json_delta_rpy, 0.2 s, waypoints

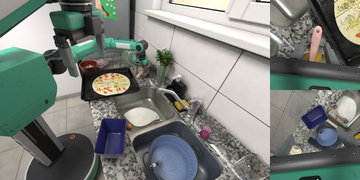R 497 67 1321, 0 0 -100, 0 100 0, 110. L 473 603 980, 0 0 -100, -100 8 0, 46. Camera 724 -175 1479, -26 72 -64, 93 37 4

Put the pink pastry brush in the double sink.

{"right": {"position": {"x": -0.2, "y": -0.4, "z": 0.1}, "rotation": {"roll": 0.1, "pitch": 0.0, "yaw": 0.0}}, "left": {"position": {"x": -1.3, "y": 0.3, "z": -12.5}, "rotation": {"roll": 0.0, "pitch": -0.1, "yaw": 0.0}}}
